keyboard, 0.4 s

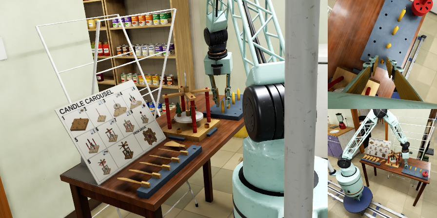R 234 499 1547, 7 98 19, 95 0 -33, 32. Base. Camera 579, -3 31 95, 99 11 0

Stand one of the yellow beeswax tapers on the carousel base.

> f2 x4
